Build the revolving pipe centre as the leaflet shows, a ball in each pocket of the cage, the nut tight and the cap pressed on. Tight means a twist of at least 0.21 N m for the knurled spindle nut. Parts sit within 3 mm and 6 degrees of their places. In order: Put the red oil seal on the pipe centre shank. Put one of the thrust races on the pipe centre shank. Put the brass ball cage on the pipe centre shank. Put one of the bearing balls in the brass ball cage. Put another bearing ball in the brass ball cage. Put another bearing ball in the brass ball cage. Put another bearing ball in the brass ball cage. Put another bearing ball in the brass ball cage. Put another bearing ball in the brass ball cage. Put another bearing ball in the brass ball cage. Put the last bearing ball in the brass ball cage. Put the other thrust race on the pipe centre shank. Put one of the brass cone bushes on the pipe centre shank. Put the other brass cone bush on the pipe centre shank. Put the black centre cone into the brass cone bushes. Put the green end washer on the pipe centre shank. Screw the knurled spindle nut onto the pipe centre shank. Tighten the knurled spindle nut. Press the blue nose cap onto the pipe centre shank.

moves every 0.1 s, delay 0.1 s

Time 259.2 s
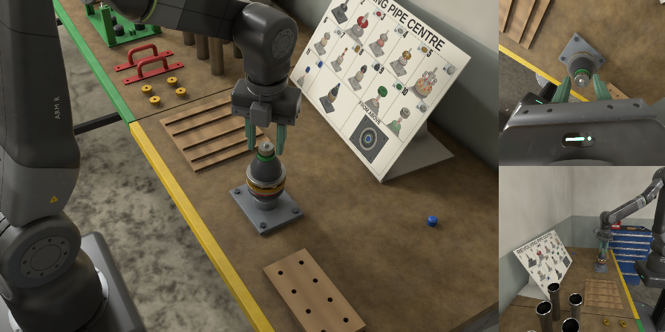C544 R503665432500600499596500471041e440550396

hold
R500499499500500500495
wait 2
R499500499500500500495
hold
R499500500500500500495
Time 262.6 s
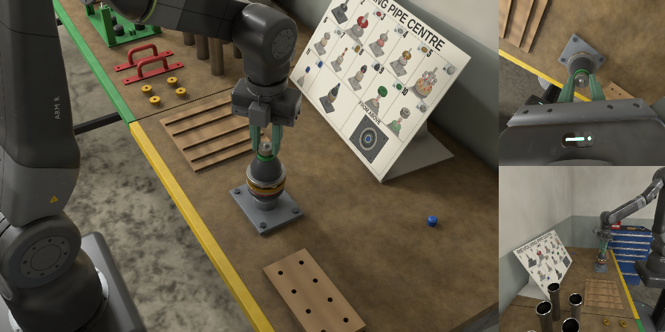C544 R503665432500600499592500460026e440550396

R499499499500539500500
R499499499500539500500
R499499499500539500500
R499499499500539500500
R499499499500539500500
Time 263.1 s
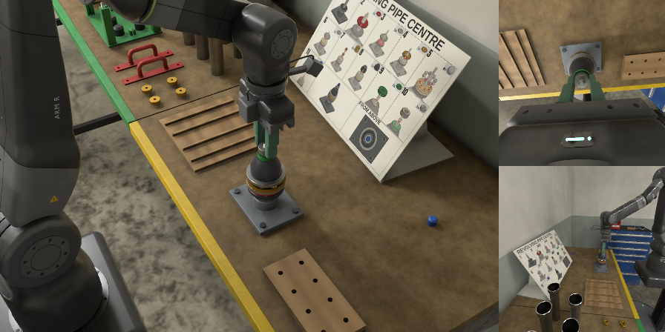C544 R503665432500600499534499406026e440550396

R499499499500539500500
R499499500500539500500
R499499500500539500500
R499499499500539500500
R499499499500539500500
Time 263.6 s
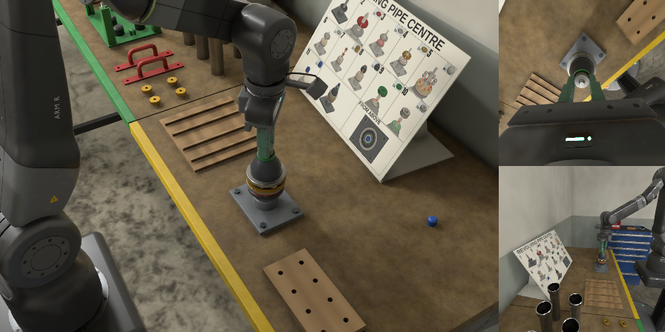C544 R503665432499600500468499405026e440550396

R499499499500539500500
R499499499500539500500
R499499499500539500500
R499499499500539500500
R499499500500539500500
